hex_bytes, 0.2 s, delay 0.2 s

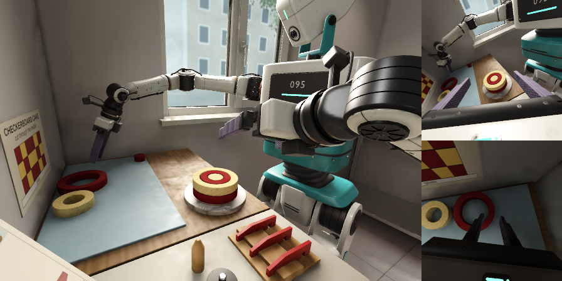R -432 266 697, -39 92 -7, -16 0 99, 46. L 95 107 413, -27 38 88, 96 19 22, 128. Base. Camera 1209, 1 26 96, 100 -2 0

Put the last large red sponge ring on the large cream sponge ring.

7FB800827800800800A44800800800800800800000800800800
